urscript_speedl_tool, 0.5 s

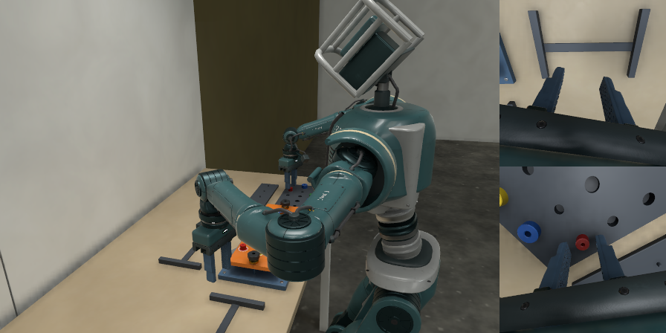R 148 651 1594, -1 100 -1, -64 -1 -77, 33. L -89 533 804, 0 100 1, -54 0 -84, 47. Base. Camera 699, -1 34 94, 100 4 0

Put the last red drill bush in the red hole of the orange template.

speedl(in_tool([0.000, 0.000, 0.025, 0.00, 0.00, 0.00]), a=5) # right
rq_move(177) # right
speedl(in_tool([0.000, 0.000, 0.000, 0.00, 0.00, 0.00]), a=5) # left
rq_move(147) # left
set_base([0.000, 0.000, 0.000])
